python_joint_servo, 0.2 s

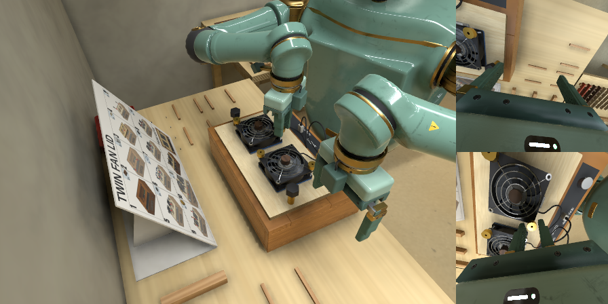R joints 99 16 -72 112 147 -136 -134, 389 -23 166, 0 0 -100, -98 -21 0, 26. L joints 109 41 -80 96 147 -133 -94, 514 210 202, 0 0 -100, 33 95 0, 110. Torso joints 269. Base. Camera 843 323 660, -44 -55 -71, -74 67 -6
right.servo_j([1.734, 0.273, -1.264, 1.953, 2.558, -2.366, -2.347])
right.gripper.move(0.026)
left.servo_j([1.909, 0.716, -1.396, 1.670, 2.569, -2.314, -1.639])
left.gripper.move(0.110)
torso.move(0.269)
base.move(0.000, 0.000, 0.000)

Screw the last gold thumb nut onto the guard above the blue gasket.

right.servo_j([1.734, 0.272, -1.264, 1.951, 2.558, -2.367, -2.348])
right.gripper.move(0.000)
